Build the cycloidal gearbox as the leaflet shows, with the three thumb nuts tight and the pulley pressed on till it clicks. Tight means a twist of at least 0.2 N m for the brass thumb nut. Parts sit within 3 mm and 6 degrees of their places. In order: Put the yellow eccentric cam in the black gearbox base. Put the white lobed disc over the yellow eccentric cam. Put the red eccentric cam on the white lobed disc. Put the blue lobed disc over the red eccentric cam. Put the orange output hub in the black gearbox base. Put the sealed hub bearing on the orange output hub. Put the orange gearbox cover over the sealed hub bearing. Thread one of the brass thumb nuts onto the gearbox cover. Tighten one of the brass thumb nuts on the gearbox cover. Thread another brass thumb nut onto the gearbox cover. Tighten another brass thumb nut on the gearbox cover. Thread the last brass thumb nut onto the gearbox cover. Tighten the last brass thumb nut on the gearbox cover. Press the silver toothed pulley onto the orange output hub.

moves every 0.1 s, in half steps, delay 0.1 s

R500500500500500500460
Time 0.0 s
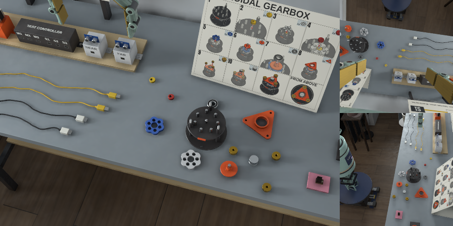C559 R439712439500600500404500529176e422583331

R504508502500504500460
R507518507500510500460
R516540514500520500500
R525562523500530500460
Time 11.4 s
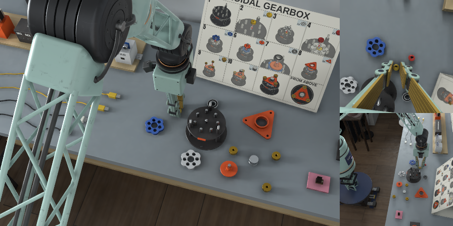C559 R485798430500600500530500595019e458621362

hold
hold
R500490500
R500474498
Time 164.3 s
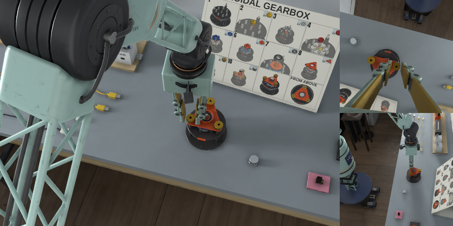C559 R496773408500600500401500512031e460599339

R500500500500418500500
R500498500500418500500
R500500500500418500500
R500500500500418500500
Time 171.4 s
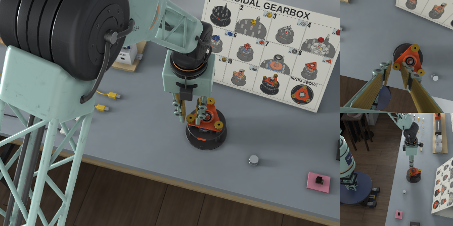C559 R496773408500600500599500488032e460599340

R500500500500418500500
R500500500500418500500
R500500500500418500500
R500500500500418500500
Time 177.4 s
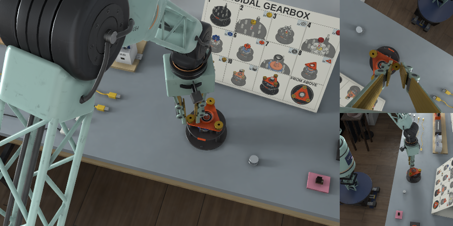C559 R496773408500600500400500500024e460599340

R500500500500582500500
R500500500500582500500
R500500500500582500500
R500500500500582500500
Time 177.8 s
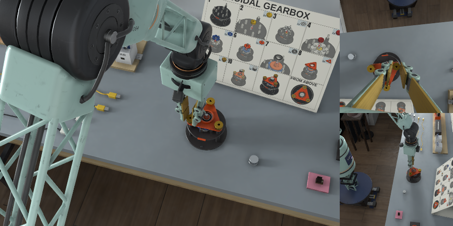C559 R496773408500600500418500558024e460599340

R500500500500582500500
R500500500500582500500
R500500500500584500500
R500500500500584500500
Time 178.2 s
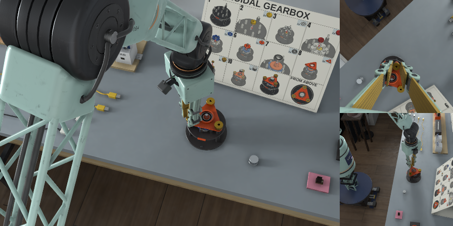C559 R496773408500600500466500594024e460599340

R500502500500582500500
R500502500500582500500
R500502500500582500500
R500502500500582500500
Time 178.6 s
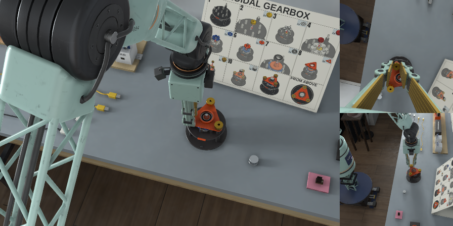C559 R496773408500600500526500596024e460599340

R500502500500582500500
R500502500500582500500
R500502500500582500500
R500502500500584500500
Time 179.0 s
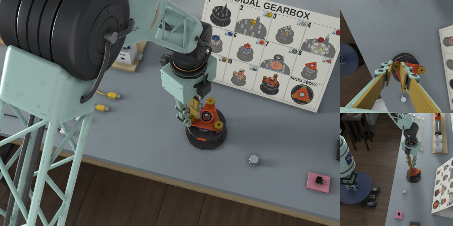C559 R496773408500600500577500564024e460599340

R500502500500584500500
R500502500500582500500
R500502500500582500500
R500502500500572500500
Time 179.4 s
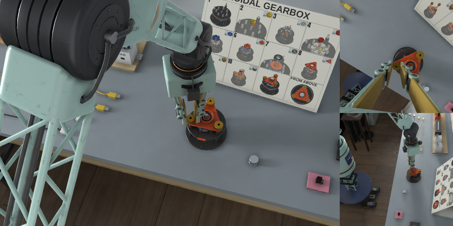C559 R496773408500600500600500508024e460600340

R500502500500554500500
R500502500500534500510
R500502500500516500507
hold
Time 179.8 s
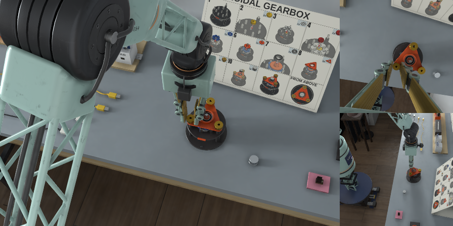C559 R496774408500600500596500472031e460600340

hold
R500498500500480500500
R500498500500448500500
R500500500500424500500
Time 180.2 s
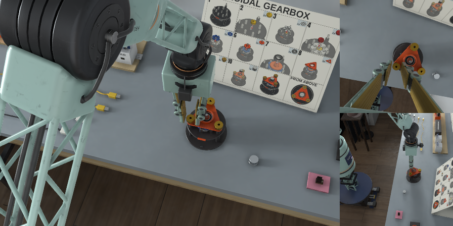C559 R496773408500600500598500482031e460600340

R500500500500418500500
R500500500500418500500
R500500500500416500500
R500500500500416500500
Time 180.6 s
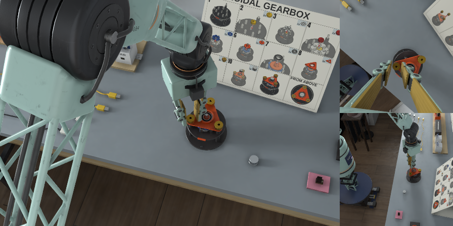C559 R496773408500600500591500541031e460600340

R500500500500418500500
R500500500500418500500
R500500500500418500500
R500500500500418500500
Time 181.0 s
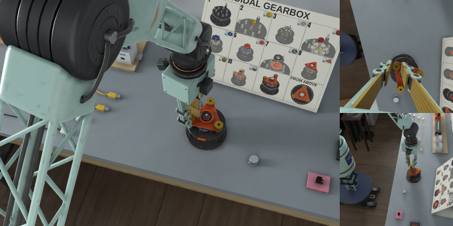C559 R496774408500600500551500586031e460599340

R500500500500418500500
R500500500500418500500
R500500500500418500500
R500500500500418500500
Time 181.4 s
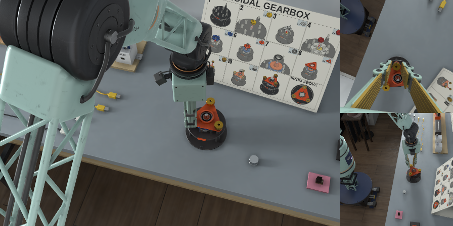C559 R496773408500600500493500600031e460599340

R500500500500418500500
R500500500500416500500
R500500500500416500500
R500500500500418500500
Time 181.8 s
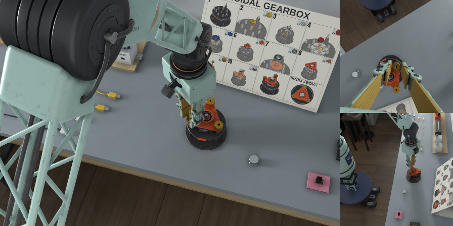C559 R496773408500600500436500577031e460599340

R500500500500418500500
R500500500500418500500
R500500500500418500500
R500500500500418500500
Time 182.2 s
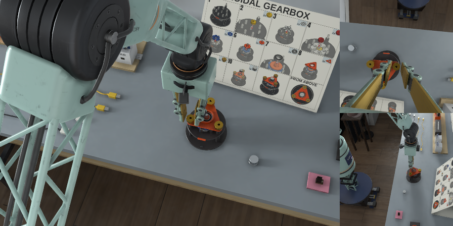C559 R496773408500600500404500527031e460599340

R500500500500418500500
R500500500500418498500
R500500500500418498500
R500500500500418500500
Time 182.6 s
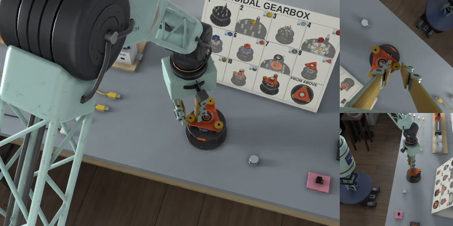C559 R496774408500600500406500466031e460599340

R500500500500418500500
R500502500500418500500
R500500500500418500500
R502500500500418500500
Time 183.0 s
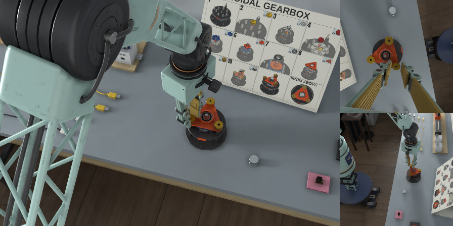C559 R496774408500600500442500418031e460599340

R500500500500418500500
R500500500500418500500
R500500502500418500500
R500500500500418500500
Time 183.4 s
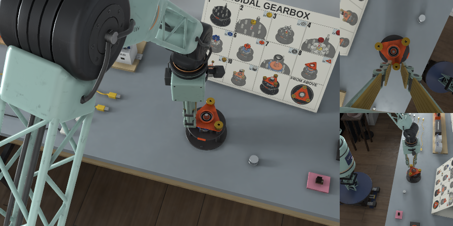C559 R496774408500600500499500400031e460600340

R500500500500418500500
R500500500500418500500
R500500500500420500500
R500500500500436500500
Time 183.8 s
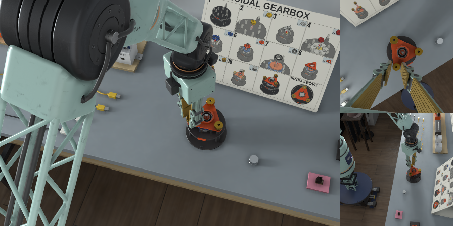C559 R496774408500600500557500418031e460600340

R500500500500456500481
R500500500500476500500
hold
hold
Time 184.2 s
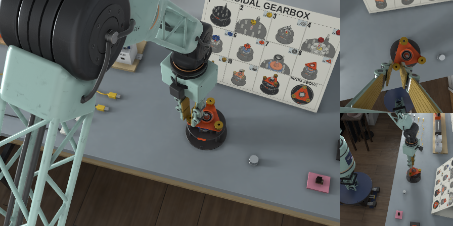C559 R496774408500600500578500437025e460600340

hold
R500500500500500500500
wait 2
R500500500500534500500
R500500500500568500500
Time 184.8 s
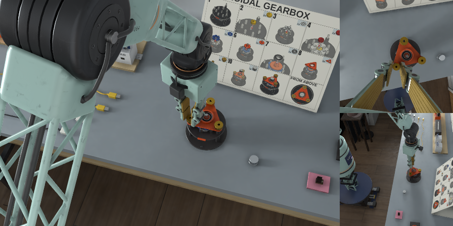C559 R496774408500600500576500435024e460600340

R500500500500582500500
R500500500500582500500
R500500500500582500500
R500500500500584500500
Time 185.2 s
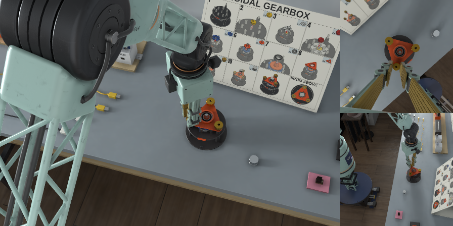C559 R496774408500600500527500404024e460600340

R500500500500584500500
R500500500500582500500
R500500500500582500500
R500500500500582500500
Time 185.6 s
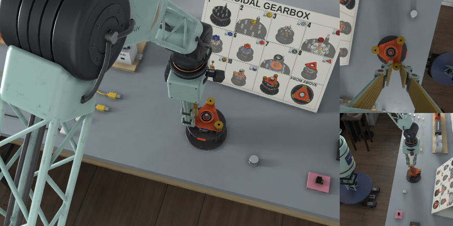C559 R496774408500600500466500406024e460600340

R500500500500582500500
R500500500500582500500
R500500500500582500500
R500500500500582500500
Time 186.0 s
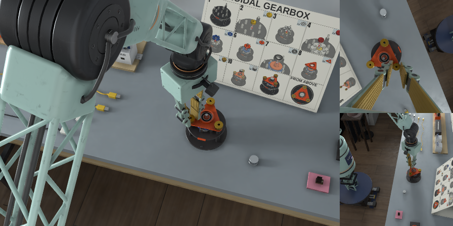C559 R496774408500600500418500442024e460600340

R500500500500584500500
R500500500500584500500
R500500500500582500500
R500500500500582500500
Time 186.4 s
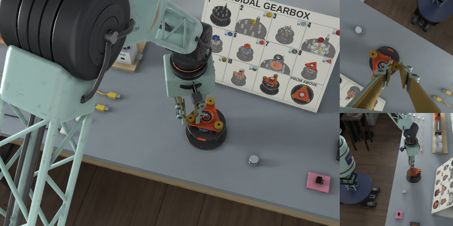C559 R496774408500600500400500500024e460600340

R500500500500582500500
R500500500500582500500
R500500500500582500500
R500500500500584500500
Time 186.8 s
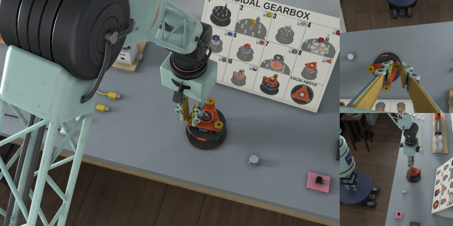C559 R496774408500600500418500557024e460600340

R500500500500584500500
R500500500500582500500
R500500500500582500500
R500500500500582500500
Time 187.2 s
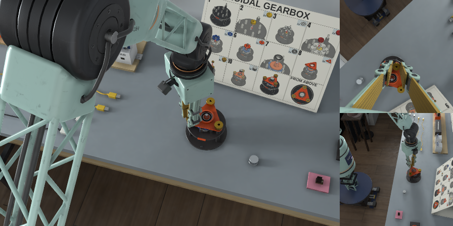C559 R496774408500600500466500594024e460600340

R500500500500582500500
R500500500500582500500
R500500500500584500500
R500500500500584500500
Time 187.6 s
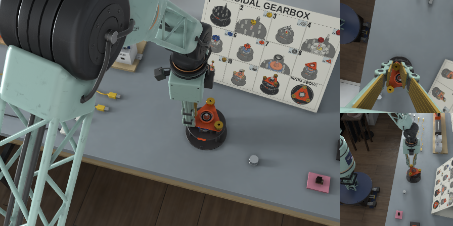C559 R496774408500600500526500597024e460600340

R500500500500582500500
R500500500500582500500
R500500500500582500500
R500500500500582500500
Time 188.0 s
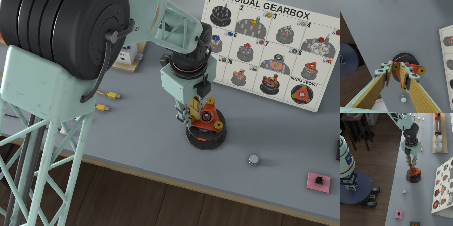C559 R496774408500600500577500564024e460600340

R500500500500582500500
R500500500500582500500
R500500500500584500500
R500500500500574500500
